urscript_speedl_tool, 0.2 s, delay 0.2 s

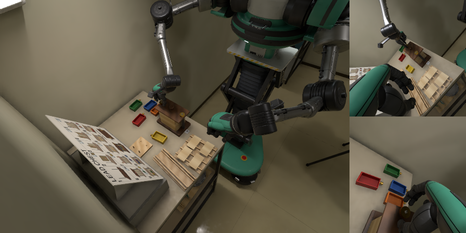R -142 733 700, -1 100 -1, -62 0 78, 39, tips 15 20 124, 23 74 125, 6 74 126, -10 40 66, -22 39 60. L 107 563 357, -7 100 -5, 58 0 -81, 13, tips 15 -33 124, 24 -61 125, 7 -61 125, -10 -40 66, -21 -39 60. Base. Camera 1672, -7 78 63, 100 9 0

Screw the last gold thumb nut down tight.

speedl(in_tool([0.000, 0.000, 0.000, 0.00, 0.00, 0.00]), a=5) # right
rq_move(172) # right
set_thumb([-0.001, 0.022, 0.000]) # right
set_index([0.000, -0.025, 0.000]) # right
set_middle([0.000, -0.030, -0.005]) # right
set_ring([0.000, 0.000, 0.000]) # right
set_little([0.000, 0.000, 0.000]) # right
speedl(in_tool([0.000, 0.000, 0.000, 0.00, 0.00, 0.00]), a=5) # left
rq_move(220) # left
set_thumb([0.000, 0.000, 0.000]) # left
set_index([0.000, 0.000, 0.000]) # left
set_middle([0.000, 0.000, 0.000]) # left
set_ring([0.000, 0.000, 0.000]) # left
set_little([0.000, 0.000, 0.000]) # left
set_base([0.000, 0.000, 0.00])
